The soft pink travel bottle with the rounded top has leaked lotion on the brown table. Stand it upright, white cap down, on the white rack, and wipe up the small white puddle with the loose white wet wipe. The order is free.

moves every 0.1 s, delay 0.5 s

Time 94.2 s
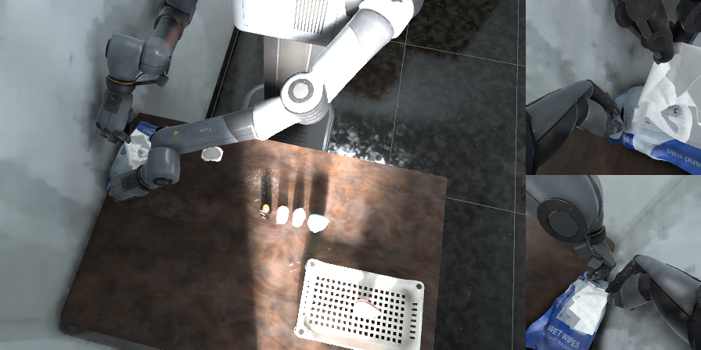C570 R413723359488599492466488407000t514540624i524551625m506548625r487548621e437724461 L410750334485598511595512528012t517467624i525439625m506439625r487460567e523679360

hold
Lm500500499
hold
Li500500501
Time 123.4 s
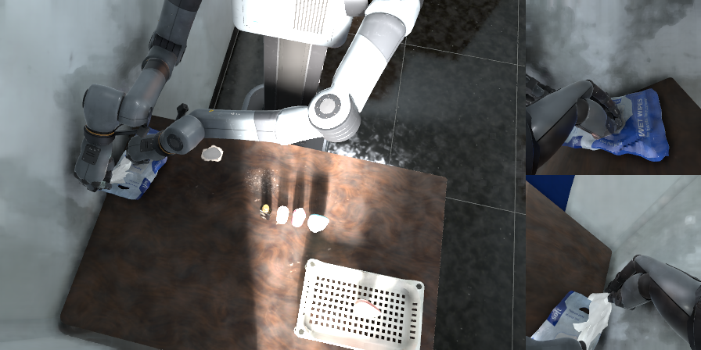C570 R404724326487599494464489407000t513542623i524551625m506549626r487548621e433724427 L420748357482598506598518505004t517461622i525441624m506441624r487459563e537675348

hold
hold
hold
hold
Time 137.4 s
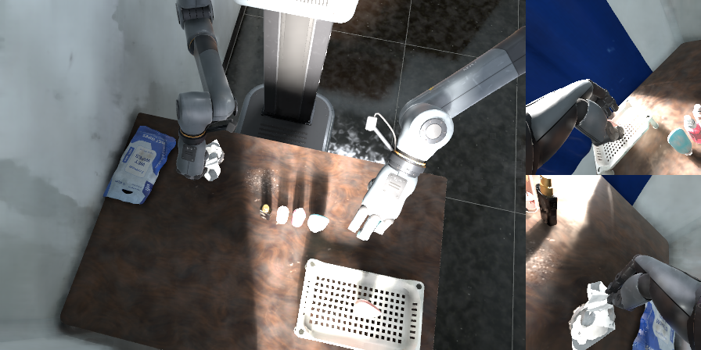C570 R459744346502598521472521406000t513539624i524550625m506549626r487548621e453709445 L551692299488597477545526586030t517477623i526430624m506430625r487460566e637626383

hold
hold
hold
hold
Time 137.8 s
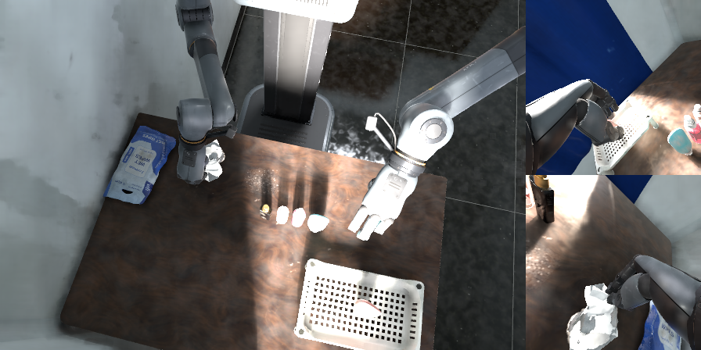C570 R458748343502598522472521407000t513539624i524550625m506549626r487548621e453709444 L551692299488597477545526586030t517477623i526430624m506430625r487460566e637626383

hold
hold
hold
hold
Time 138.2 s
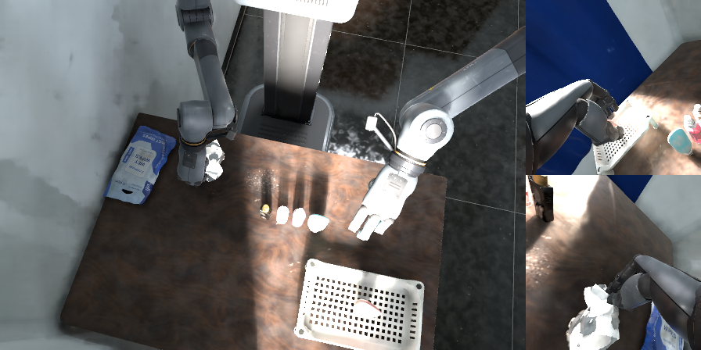C570 R459749343502598521472521406000t513539624i524550625m506549626r487548621e453709444 L551692299488597477545526586030t517477623i526430624m506430625r487460566e637626383

hold
hold
hold
hold
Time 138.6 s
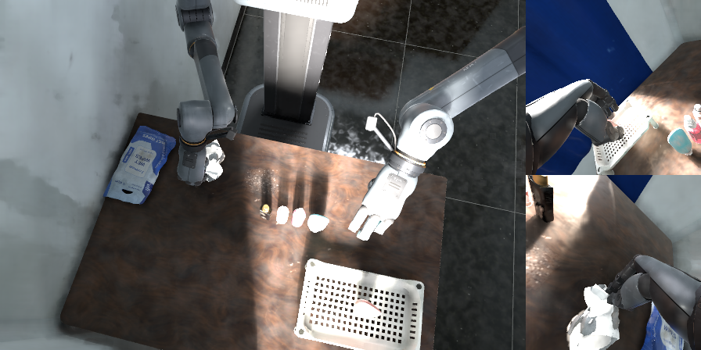C570 R459749343502598521472521406000t513539624i524550625m506549626r487548621e453709444 L551692299488597477545526586030t517477623i526430624m506430625r487460566e637626383

hold
R500493503
R501486506e497499503
R502483508
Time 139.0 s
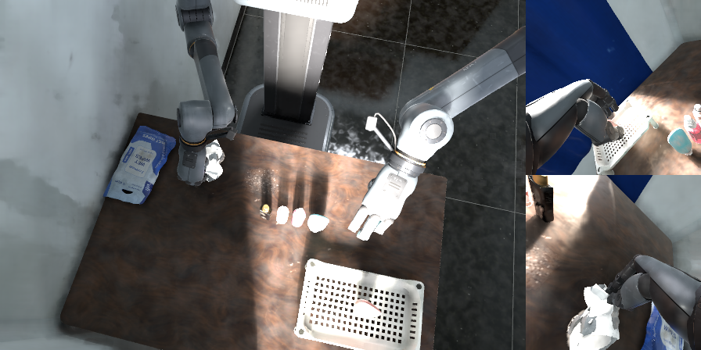C570 R459749343502598521472521406000t513539624i524550625m506549626r487548621e453709444 L551692299488597477545526586030t517477623i526430624m506430625r487460566e637626383

R502481509
R502479509
R502479510
R502479511
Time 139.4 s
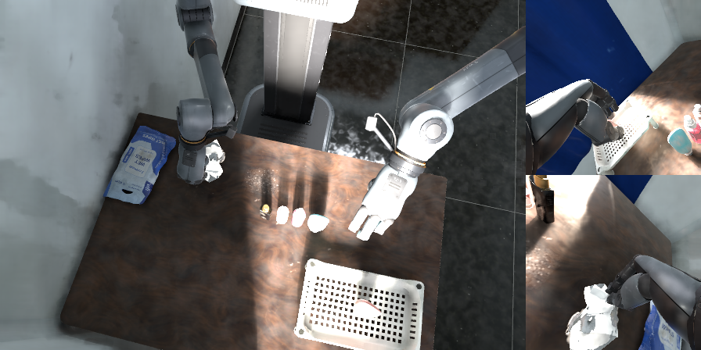C570 R459747344502598521472521406000t513539624i524550625m506549626r487548621e453709444 L551692299488597477545526586030t517477623i526430624m506430625r487460566e637626383

R501478512
R501477514
R502477515
R502477515
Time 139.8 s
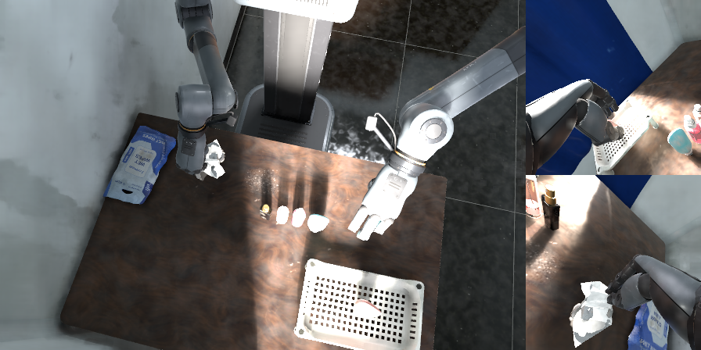C570 R460738348502598521472521406000t513539624i524550625m506549626r487548621e453709446 L551692299488597477545526586030t517477623i526430624m506430625r487460566e637626383

R502477516
R501481514
R501485510
R500492505
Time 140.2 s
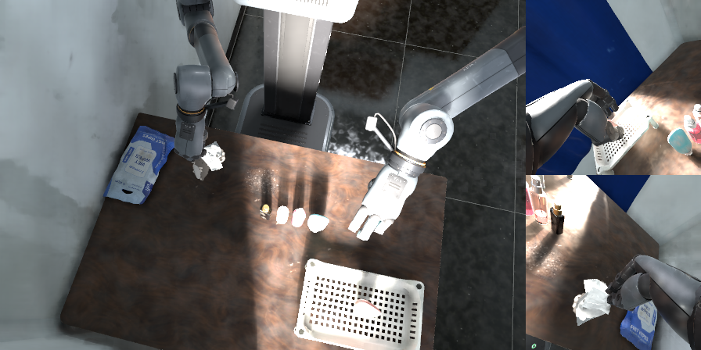C570 R460727355502598521472521406000t513539624i524550625m506549626r487548621e453709449 L551692299488597477545526586030t517477623i526430624m506430625r487460566e637626383

R500497502
hold
hold
hold
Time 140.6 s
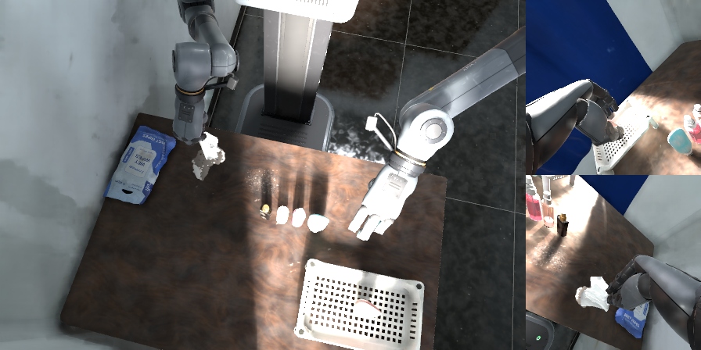C570 R461718361502598521472521406000t513539624i524550625m506549626r487548621e454708450 L551692300488597477545526586030t517477623i526430624m506430625r487460566e637626383

hold
hold
hold
hold
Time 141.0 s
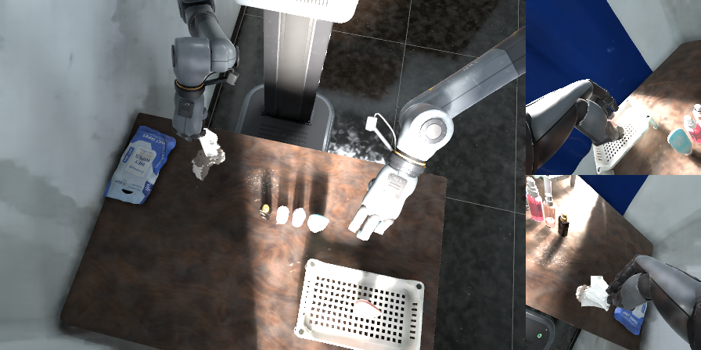C570 R461718361502598521472521406000t513539624i524550625m506549626r487548621e454708450 L551692299488597477545526586030t517477623i526430624m506430625r487460566e637626383

hold
hold
hold
hold
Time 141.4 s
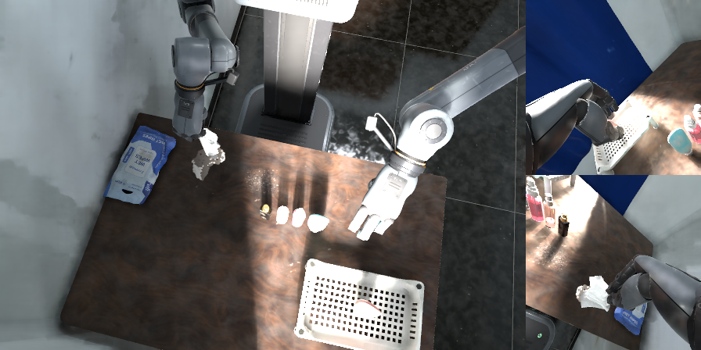C570 R461718361502598521472521406000t513539624i524550625m506549626r487548621e454708450 L551692299488597477545526586030t517477623i526430624m506430625r487460566e637626383

hold
hold
R502500499500504499500
R505501499500509499500e504501497
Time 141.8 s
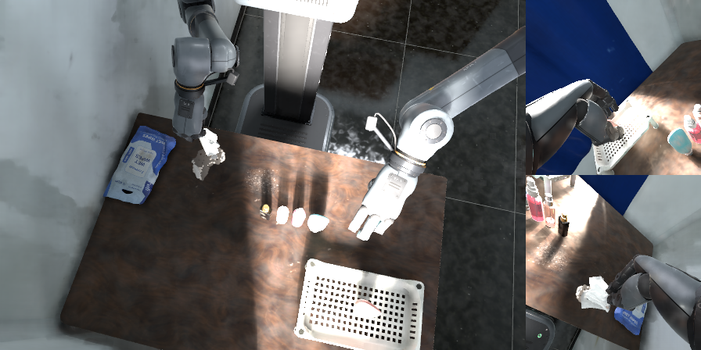C570 R461718361502598521472521406000t513539624i524550625m506549626r487548621e454708450 L551692299488597477545526586030t517477623i526430624m506430625r487460566e637626383

R509501499500514500500e500501495
R510501499500516501500e498501493
R510501498500517500500e504501492
R510502498500518500500
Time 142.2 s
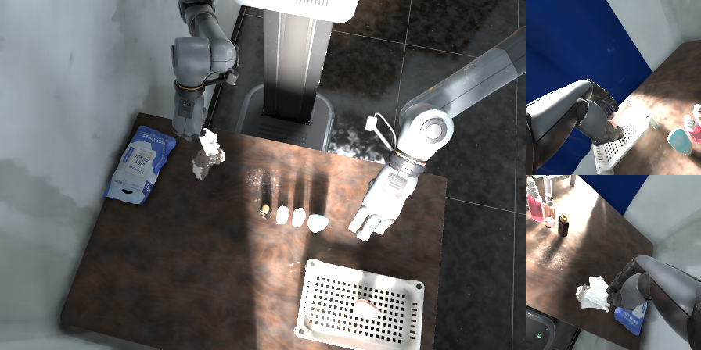C570 R461718361503598521470521407000t513539624i524550625m506549626r487548621e455709450 L551692299488597477545526586030t517477623i526430624m506430625r487460566e637626383

R510502499500518500500
R510503499500517500500
R506507497500513500500
R502511496501508500500
